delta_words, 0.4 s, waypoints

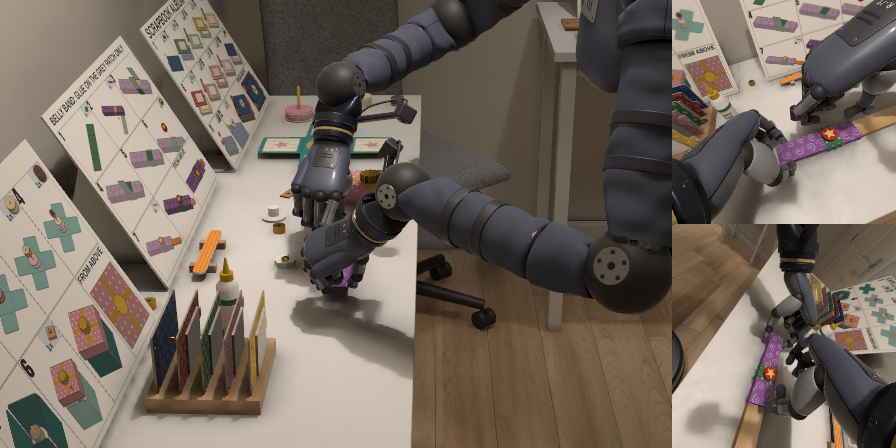R -25 684 1474, -3 100 1, -25 0 -97, 20, tips 17 23 106, 17 71 107, 6 43 74, -10 40 66, -22 39 60. L -20 712 1391, 7 90 42, 100 -4 -7, 16, tips 14 -26 124, 15 -69 125, 6 -45 63, -10 -43 56, -22 -42 51. Camera 740, -1 41 91, 100 3 0

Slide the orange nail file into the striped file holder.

R left 32 up 24 away 26 cw 14 tipright 1 close 1i499500501m500501500r500500500l500500500 L right 0 close 15t500491498i501508498m500501500r500500500l501501501
